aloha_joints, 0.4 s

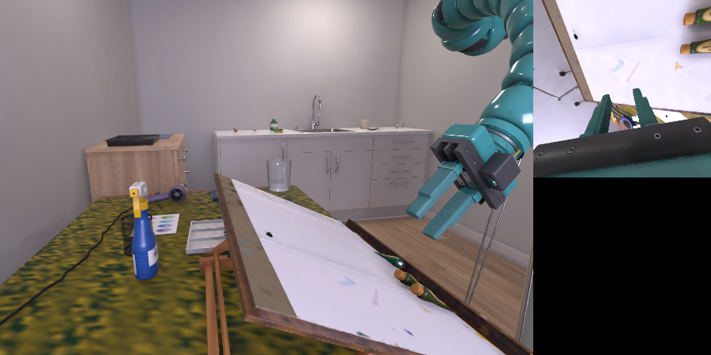R joints -9 38 -37 -14 -39 -13 18, 653 273 244, 72 7 -69, -68 -6 -73, 34. Torso joints 789. Camera 935 609 388, -20 -96 -22, -98 20 -1
[-0.150, 0.662, -0.645, -0.236, -0.676, -0.220, 0.313, 0.31, 0.789]

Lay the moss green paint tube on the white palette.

[-0.248, 0.665, -0.641, -0.261, -0.761, -0.255, 0.186, 0.31, 0.760]
